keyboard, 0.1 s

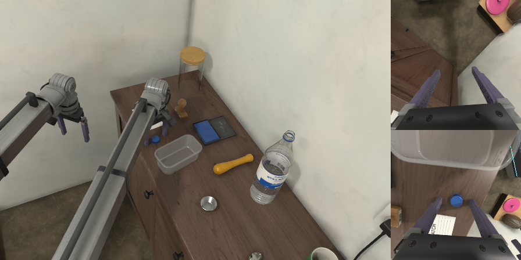R -50 960 804, 0 100 0, -79 0 -62, 69. L -335 959 792, 0 100 0, -95 0 31, 80. Camera 975, 8 74 66, 99 -10 0

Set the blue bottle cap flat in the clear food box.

R> x36
